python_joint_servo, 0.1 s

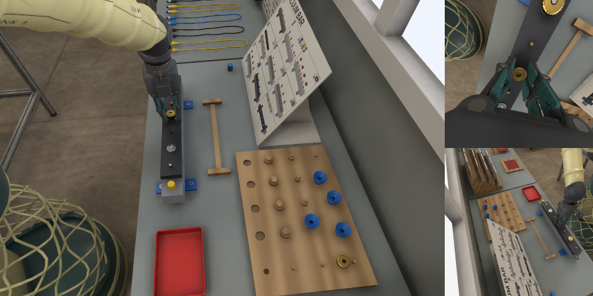R joints 142 24 31 116 -50 -50 -18, 653 -136 105, 0 1 -100, 94 -35 0, 24. Torso joints 531. Camera 485 -692 668, 31 52 -80, 84 -54 -3
arm.servo_j([2.484, 0.427, 0.538, 2.026, -0.879, -0.871, -0.318])
arm.gripper.move(0.024)
torso.move(0.531)

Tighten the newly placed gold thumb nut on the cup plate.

arm.servo_j([2.532, 0.343, 0.456, 2.025, -0.763, -0.806, 0.060])
arm.gripper.move(0.000)
